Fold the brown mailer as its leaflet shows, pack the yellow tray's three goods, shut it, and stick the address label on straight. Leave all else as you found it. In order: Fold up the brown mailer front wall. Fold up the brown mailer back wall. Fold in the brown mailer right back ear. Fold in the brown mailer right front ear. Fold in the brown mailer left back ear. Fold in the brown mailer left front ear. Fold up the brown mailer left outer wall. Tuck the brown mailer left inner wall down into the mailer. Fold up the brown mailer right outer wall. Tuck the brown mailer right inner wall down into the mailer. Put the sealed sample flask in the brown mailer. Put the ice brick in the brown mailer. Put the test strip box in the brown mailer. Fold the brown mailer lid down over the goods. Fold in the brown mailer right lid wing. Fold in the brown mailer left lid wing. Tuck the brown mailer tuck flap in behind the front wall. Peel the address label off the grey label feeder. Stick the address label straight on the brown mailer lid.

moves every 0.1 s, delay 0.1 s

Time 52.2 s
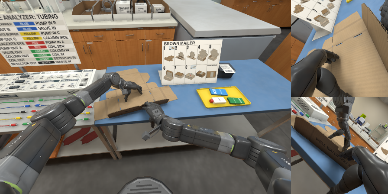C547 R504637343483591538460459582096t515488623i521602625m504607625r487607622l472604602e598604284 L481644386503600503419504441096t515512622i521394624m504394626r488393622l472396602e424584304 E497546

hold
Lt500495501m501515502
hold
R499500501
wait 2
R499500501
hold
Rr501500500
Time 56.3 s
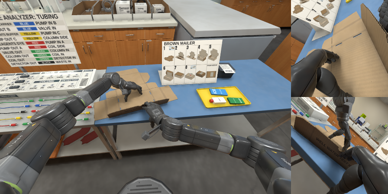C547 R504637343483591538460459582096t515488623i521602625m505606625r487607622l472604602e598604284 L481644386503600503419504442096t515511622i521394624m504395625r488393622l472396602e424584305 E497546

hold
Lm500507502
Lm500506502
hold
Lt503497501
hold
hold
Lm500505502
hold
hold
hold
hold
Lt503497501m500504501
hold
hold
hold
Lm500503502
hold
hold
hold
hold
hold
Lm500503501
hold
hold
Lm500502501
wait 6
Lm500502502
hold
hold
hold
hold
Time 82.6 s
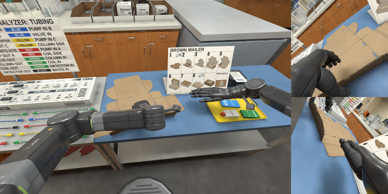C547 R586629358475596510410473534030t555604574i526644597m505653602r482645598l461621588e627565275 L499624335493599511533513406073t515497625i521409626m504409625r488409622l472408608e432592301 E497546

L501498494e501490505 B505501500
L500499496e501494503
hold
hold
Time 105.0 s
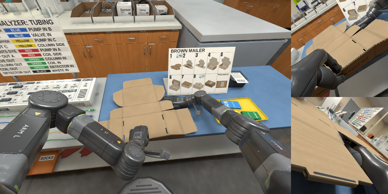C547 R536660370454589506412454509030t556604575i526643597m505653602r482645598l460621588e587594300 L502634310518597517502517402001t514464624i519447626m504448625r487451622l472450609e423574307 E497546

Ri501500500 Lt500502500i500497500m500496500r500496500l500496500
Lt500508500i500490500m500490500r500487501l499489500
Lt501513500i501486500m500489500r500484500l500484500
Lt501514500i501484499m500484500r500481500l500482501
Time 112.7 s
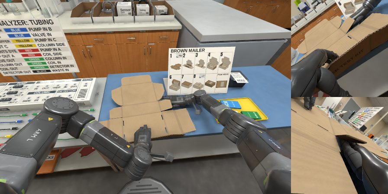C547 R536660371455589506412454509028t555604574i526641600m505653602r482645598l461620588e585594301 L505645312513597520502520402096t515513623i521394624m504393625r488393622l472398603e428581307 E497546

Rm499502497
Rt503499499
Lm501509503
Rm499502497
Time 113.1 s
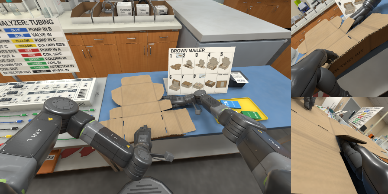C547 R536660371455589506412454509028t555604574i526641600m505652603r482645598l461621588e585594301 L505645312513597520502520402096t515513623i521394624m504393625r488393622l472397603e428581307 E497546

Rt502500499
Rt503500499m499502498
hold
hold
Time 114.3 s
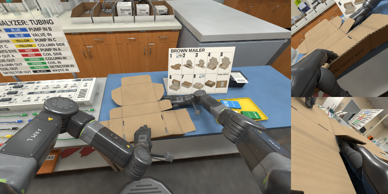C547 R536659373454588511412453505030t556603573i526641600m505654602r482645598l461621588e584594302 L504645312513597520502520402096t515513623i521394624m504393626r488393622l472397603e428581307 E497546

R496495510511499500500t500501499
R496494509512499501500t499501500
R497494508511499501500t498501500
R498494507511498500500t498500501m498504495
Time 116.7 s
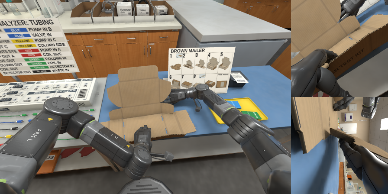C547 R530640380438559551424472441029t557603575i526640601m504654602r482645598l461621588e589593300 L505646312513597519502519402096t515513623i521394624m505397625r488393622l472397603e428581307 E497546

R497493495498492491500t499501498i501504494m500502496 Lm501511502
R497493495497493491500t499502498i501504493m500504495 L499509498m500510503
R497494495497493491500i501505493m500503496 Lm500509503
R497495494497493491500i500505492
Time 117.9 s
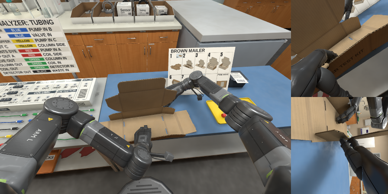C547 R528637377445575536433486427030t555605574i526645591m505653602r482645598l461621588e586584307 L505646312513597519501519402096t515512623i521394624m504396626r488393622l472397603e428581307 E497546

Rt500500501 Lm499504502
Ri502501500
Lm499504502
Rt501500500i502501500
Lm499503501
Ri502500500
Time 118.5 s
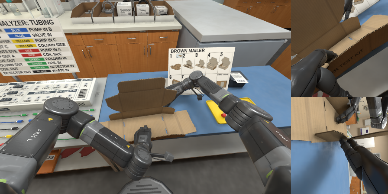C547 R528636377445575536433485427030t555604575i527645594m505653602r482645598l461621588e586584307 L505646312513597519501519402096t515512623i521394624m504395626r488393622l472397603e428581307 E497546

Ri502501499l500499500 Lm499503501
Ri502501499 L498509500m499503502
Rt501500500i502501500 Lm499502502
Ri502499501l499504495
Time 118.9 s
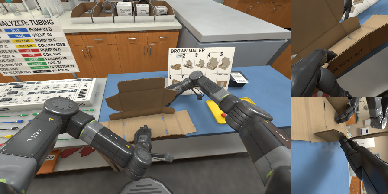C547 R528636377445575536433485427031t556604574i527645595m505653602r482645598l461618591e586584307 L505646312513597519501519402096t515512623i521394624m504395625r488393622l472397603e428581307 E497546

hold
Rt499500499i502500499
Rt501500499i501500500
hold
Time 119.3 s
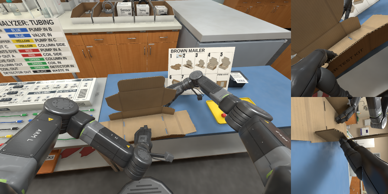C547 R528636377445575536433485427030t555604574i527644596m505653602r482645598l461620588e586584307 L505646312513597519501519402096t515512623i521394624m504394625r488393622l472397603e428581307 E497546

Rt500500499
Lm499502503
Lm499501503
Rt503499499
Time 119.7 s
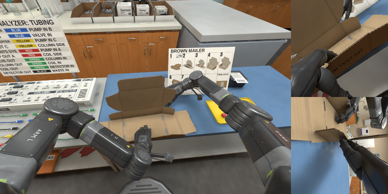C547 R528636377445575536433485427030t555603574i527643597m505653602r482645598l461620588e586584307 L505646312513597519501519402096t515512623i521394624m504394625r488393622l472397603e428581307 E497546

Rt504499499
hold
Rt504499500
Rt498502500
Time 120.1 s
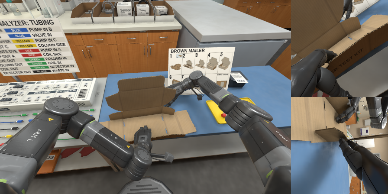C547 R528636377445575536433485427031t557603574i527643597m505653602r482645598l461621588e586584307 L505646312513597519501519402096t515512623i521394624m504394626r488393622l472397603e428581307 E497546

Lm500501501
Rt499501499
Rt498501499
Ri502501498
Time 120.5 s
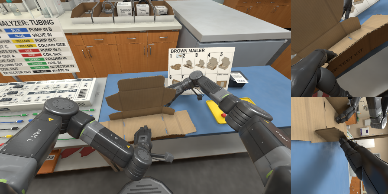C547 R528636377445575536433485427030t556604574i526643597m505653602r482645598l461621588e586584307 L505646312513597519501519402096t515512623i521394624m504394625r488393622l472397603e428581307 E497546

hold
Rt498501500
Rt497501500
R500502498499500497500t498501500 Lm499501502
R500502497498499494500i502502499
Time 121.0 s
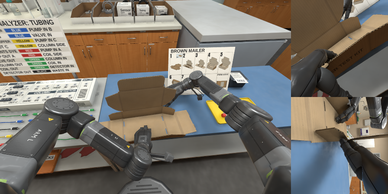C547 R528636377445576536433486427029t554605574i526643597m505653602r482645598l461621588e586584307 L505646312513597519501519402096t515512623i521394624m504394625r488393622l472397603e428581307 E497546

R500501495498498492500
R500500494497498490500t501500500
R500500493497498489500i502501498
R500500492497498489500
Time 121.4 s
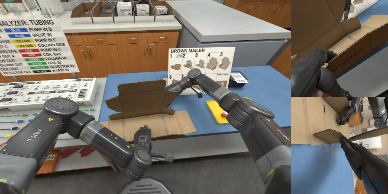C547 R528636375454583532433491426030t554604575i526643598m505653602r482645598l461621588e586581308 L505646312513597519501519402096t515512623i521394624m504394625r488393622l472397603e428581307 E497546

R500501490497497489500
R500501489496498489500t502501497i504503497
R501501489497499490500i505503496
R502502489498501490500 Lm499500501
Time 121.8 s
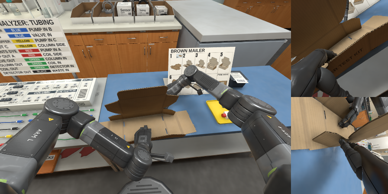C547 R528636372464589528434497425029t555603576i524642599m505653602r482645598l461621588e586579309 L505646312513597520501520402096t515512623i521394624m504394625r488393622l472397603e429581307 E497546

R502502488499501491500t502501497i506503496 L498510501
R502503487499501491500t503501497i507503496 L498509501m499500502
R503504487499501492500i508503495
R503506488499502492500i509503495
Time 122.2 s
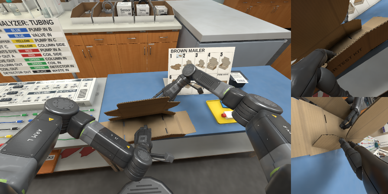C547 R530635369473592527431502428029t556604574i522642598m505653602r482645598l460621588e589577308 L505645312513597520501520402096t515512623i521394624m504394624r488393622l472397603e428581307 E497546

R503507489500501493500t501501498i509504494e509496497
R502507491501500494500t501500499i510502496l500499500 L497510501
R501507493501499496500 L497509501m500500503
Ri513503496
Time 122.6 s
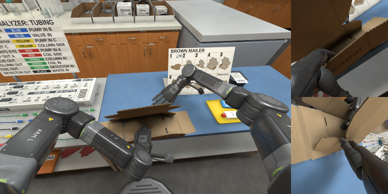C547 R531635368479594527429504430028t556604573i521642596m505653602r482645598l461619590e591575308 L505645312513597520501520402096t515512623i521394624m504394625r488393622l472397603e428581307 E497546

Rt501500500i513504496l499504495
L498510501
Ri513503497
Rt500500501i514503497 L498509501
Ri514502497 Lm499499502
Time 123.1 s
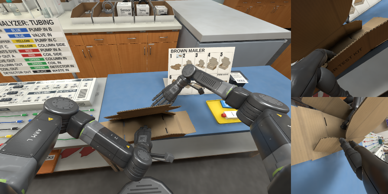C547 R531635368478594527429503430029t557604573i521642598m505653602r482645598l461620588e591575308 L505645312513597520501520402096t515512623i521394624m504394625r488393622l472397603e428581307 E497546

Rt501499501i515503496
Rt498500501i516504495
Rt499500501i517504494
hold
Ri509502495 Lm499502501
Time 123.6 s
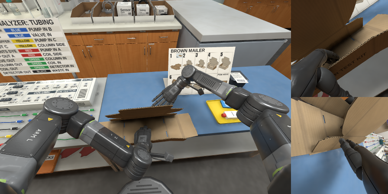C547 R530636367479594527429504429030t556604574i533645595m505653602r482645598l460621588e591576307 L505646311513597518501518402096t515512623i521394624m504392626r488393622l472397603e428581307 E497546

Ri506501498 L498507500
Rt501500500i504501498
Ri502501499 L499508500m499503500
Ri501501499 L499508501
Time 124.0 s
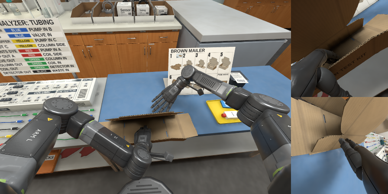C547 R530636367479594528430505429031t557603574i534645594m505653602r482645598l460621588e592576308 L505646312513597518501518402096t515512623i521394624m504391625r488393622l472397603e428581307 E497546

Ri501500500 L499509501m499504501
Rt499500500i501501498 Lm500505502
Ri501501498
Ri502501499
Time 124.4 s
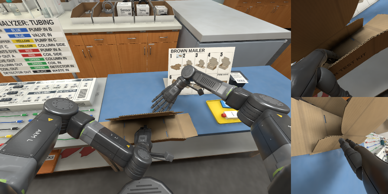C547 R531636367479594528430506429031t556604574i532645594m505653602r482645598l460621588e592576308 L505646312513597519501519402096t515513623i521394624m504392624r488393622l472397603e428581307 E497546

Ri501499501 L498509500m500505502
Ri500498502 Lm500506502
Ri500499501 Lm500506503
Ri499498502 L499509500
Ri499499502 Lm500507503
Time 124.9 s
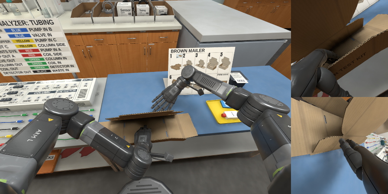C547 R531636367480594527430505429031t556604574i530644595m505653602r482645598l460621588e592576308 L505646312513597519501519402096t515513623i521394624m504392624r488393622l472397603e428581307 E497546

Ri498498502 Lm500507503
hold
Lm500508503
hold
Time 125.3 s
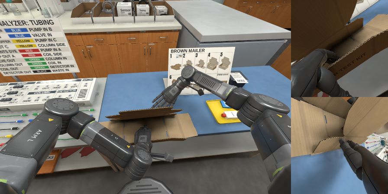C547 R531637367480594527430506429030t556604574i526642597m505653602r482645598l460621588e592576308 L505646312513597519501519402096t515513623i521394624m504392625r488393622l472397603e428581307 E497546

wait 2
Rl500499500 Lm501509503
hold
Ri503501500 Lm501509504
Rl499504495
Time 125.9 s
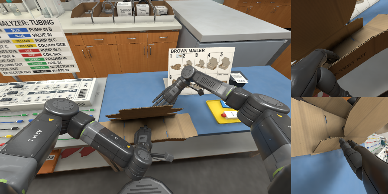C547 R531637367480594527430506429030t556604574i526643598m505653602r482645598l461618591e592576308 L505646312513597520501520402096t515513623i521394624m504393625r488393622l472397603e428581307 E497546

Lm500509504
Ri503502498 Lm500509503
Ri503501499
hold
Ri504501498
Lm501509502
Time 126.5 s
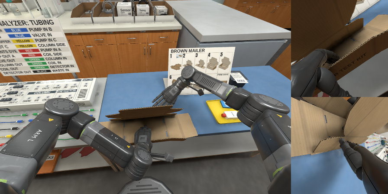C547 R531637367480594527430506429030t556604574i526643598m505653602r482645598l460620588e592576308 L505646312513597520501520402096t515513623i521394624m504393626r488393622l472397603e428581307 E497546

hold
Ri504501498 Lm501510502
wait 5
Lm500509503
hold
hold
Ri503500500 Lm500510503
hold
hold
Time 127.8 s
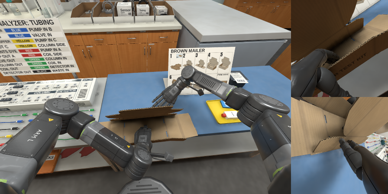C547 R531637367480594527430506429030t556604574i527643597m505653602r482645598l460621588e592576308 L505646312513597520501520402096t515513623i521394624m504393625r488393622l472397603e428581307 E497546

hold
Ri503501499
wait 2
R499500500500497499500
R497499502500495498500
R495499503501493498500
R494498503501493498500i504501498
R494499503500493498500l500499500
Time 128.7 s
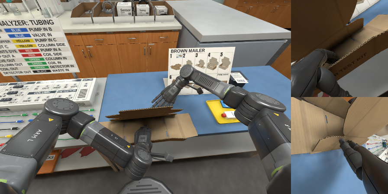C547 R530636367480594526434507425030t556604574i526643597m505653602r482645598l460621588e588575309 L505646312513597520501520402096t515513623i521394624m504393625r488393622l472397603e429581307 E497546

R495499503500493498500i504502498
R495499503500493498500i504501499
R495499502501492498500i504501499l499504495
R494499502501492497500i504501498
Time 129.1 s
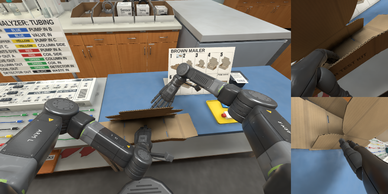C547 R528636368480595524441508420030t556604574i527643597m505653602r482645598l461618591e583574312 L505646312513597520501520402096t515513623i521394624m504393625r488393622l472397603e429581307 E497546

R495499502500493497500
R496499502500495498500
hold
Ri503501499
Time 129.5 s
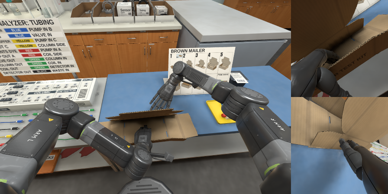C547 R526636369481595523447509416030t556604574i527643597m505653602r482645598l460620588e579574313 L505646312513597520501520402096t515513623i521394624m504393625r488393622l472397603e429581307 E497546

Lm500511503
Ri502501499
Lm500511504
hold
hold
Ri502502498 Lm500511503
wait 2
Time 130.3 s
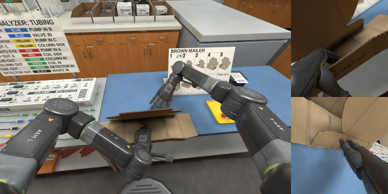C547 R526636369481595523448510415030t556604574i527643597m505653602r482645598l460621588e579574314 L505646312513597520501520402096t515513623i521394624m504394626r488393622l472397603e429581307 E497546

hold
Ri502502497
Rl500502497 Lm500510502
hold
hold
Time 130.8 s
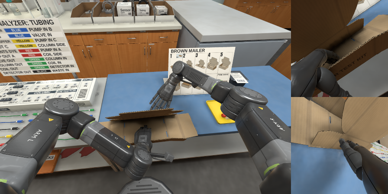C547 R526636369481595523448510415030t556604574i527644597m505653602r482645598l461620588e579574314 L505646312513597520501520402096t515513623i521394624m504394625r488393622l472397603e429581307 E497546

hold
Ri502501498
hold
hold
Ri501501499
hold
Ri501500500
Ri501501499
hold
Ri502501499
hold
hold
hold
Lm501510502
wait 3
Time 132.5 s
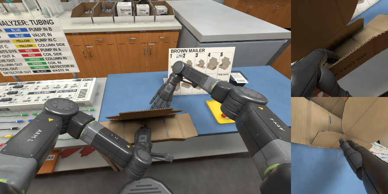C547 R526636369481595523448510415030t556604574i527643597m505653602r482645598l461621588e579574314 L505646312513597520501520402096t515513623i521394624m504393625r488393622l472397603e428581307 E497546

hold
Lm500510503
hold
hold
hold
Lm500510504
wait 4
Ri501502498
hold
hold
hold
Ri502501498l500499500
Lm500510502
Ri502502497
R500500500l499504495
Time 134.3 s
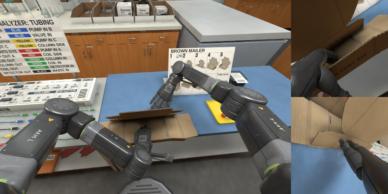C547 R526636369481595523448510415030t556604574i527643597m505653602r482645598l461619590e579574314 L505646312513597520501520402096t515513623i521394624m504393626r488393622l472397603e429581307 E497546

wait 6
Ri502501498
hold
Ri502501499
Ri502501500 Lm500510503
hold
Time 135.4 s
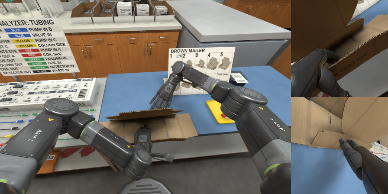C547 R526636369481595523448510415030t556604574i527643596m505653602r482645598l461621588e579574314 L505646312513597520501520402096t515513623i521394624m504394625r488393622l472397603e429581307 E497546

R500499498i502501499
R500499497501500499500i502500500
R500499496501501499500i502500500
R501500495500502499500i502501499
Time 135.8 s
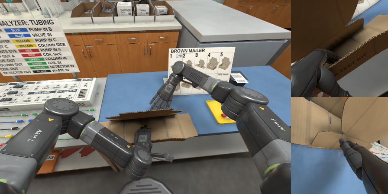C547 R526636368481595523448511415030t556604574i527643598m505653602r482645598l461621588e580573313 L505646312513597520501520402096t515513623i521394624m504394625r488393622l472397603e429581307 E497546

R501500496500502499500i502500500
R500500496i502503495
R500500496501501499500i502504494
R501501495500501499500
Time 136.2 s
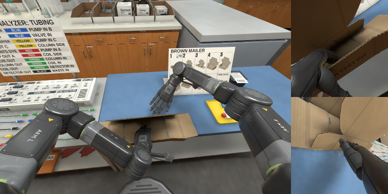C547 R526636367483596524446511417029t556604574i527641600m505653602r482645598l461621588e583574312 L505646312513597520501520402096t515513623i521394624m504393625r488393622l472397603e428581307 E497546

R501501495500502499500i502505493
R501501495i502505492
R501502495501501498500i502505492
R501502495500501498500i502504492
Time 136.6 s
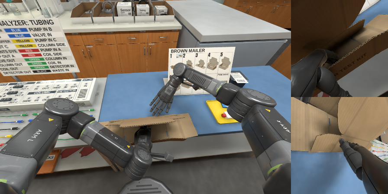C547 R527636366484596524444512418029t556604574i526642599m505653602r482645598l461621588e584574312 L505646312513597520501520402096t515513623i521394624m504393625r488393622l472397603e428581307 E497546

hold
Ri502501496
R500500500i502501497
Ri502502497
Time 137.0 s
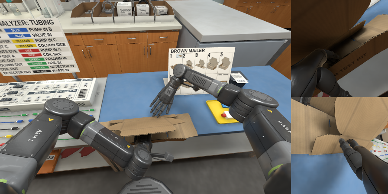C547 R527637364486596524443512419031t556604574i527644593m505653602r482645598l461621588e585574311 L505646312513597520501520402096t515513623i521394624m504393625r488393622l472397603e428581307 E497546

Rl500499500
Ri503501498
Ri503501499l499502497
Ri503501500l499504495
Ri502501501
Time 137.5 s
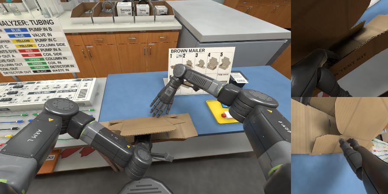C547 R527637364486596524443512419031t556604574i527645592m505653602r482645598l461619590e585574311 L505646312513597520501520402096t515513623i521394624m504393625r488393622l472397603e428581307 E497546

Ri502500501 Lm501510504
hold
hold
R500500500i502500501
Ri502500502
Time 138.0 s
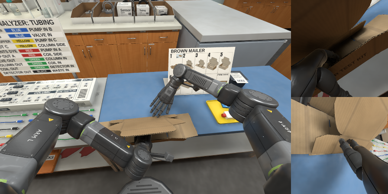C547 R527637364486596524443512419031t556604574i527645594m505653602r482645598l460620589e585574311 L505646313513597520501520402096t515513623i521394624m504393626r488393622l472397603e429581307 E497546

Lm500511502
Ri502498502
Ri502500500
hold
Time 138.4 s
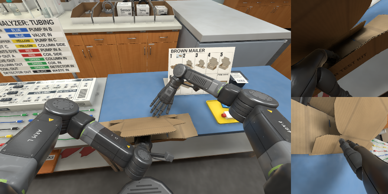C547 R527637364486596524443512419031t556604574i527645596m505653602r482645598l460620588e585574311 L505646313513597520501520402096t515513623i521394624m504394625r488393622l472397603e429581307 E497546

Ri502499501
Ri501497503
hold
Ri501498502
Lm500510502
